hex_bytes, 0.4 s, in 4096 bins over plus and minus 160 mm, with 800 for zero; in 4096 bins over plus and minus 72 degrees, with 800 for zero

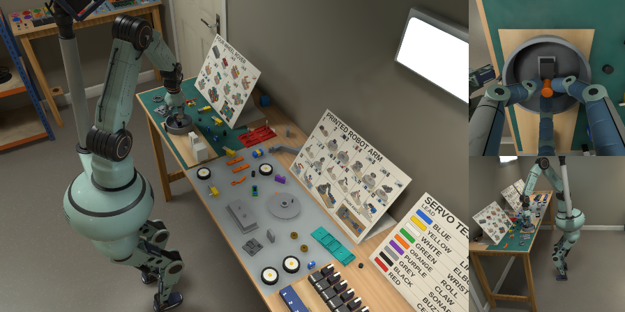R -268 1092 1374, 0 100 2, 100 0 -2, 13, tips 0 -14 146, 13 7 146, -13 7 147. Base. Camera 2008, -1 70 71, 100 1 0

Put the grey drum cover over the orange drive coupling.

8018007B1800800800BA180076780287A84F80277385A801800800800
